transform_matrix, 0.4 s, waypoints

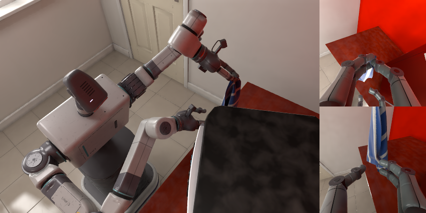R 495 304 1100, 28 87 -41, 95 -31 0, 30, tips 0 -24 145, 12 23 147, -12 23 147. L 534 393 1261, 67 39 -63, 68 -67 30, 0, tips 0 3 146, 12 -4 146, -12 -6 148. Camera 763 -191 1868, -46 42 -78, 75 65 -9
right matrix: 0.125 0.952 0.280 0.495 0.387 -0.307 0.870 0.304 0.914 -0.001 -0.407 1.100; gripper: 0.030; thumb: 0.000 -0.024 0.145; index: 0.012 0.023 0.147; middle: -0.012 0.023 0.147
left matrix: 0.308 0.678 0.668 0.534 0.631 -0.671 0.390 0.393 0.712 0.301 -0.634 1.261; gripper: 0.000; thumb: 0.000 0.003 0.146; index: 0.012 -0.004 0.146; middle: -0.012 -0.006 0.148

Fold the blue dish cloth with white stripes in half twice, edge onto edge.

left matrix: 0.308 0.678 0.668 0.534 0.630 -0.671 0.391 0.393 0.713 0.301 -0.634 1.261; thumb: 0.000 -0.024 0.129; index: 0.012 0.017 0.135; middle: -0.012 0.018 0.134
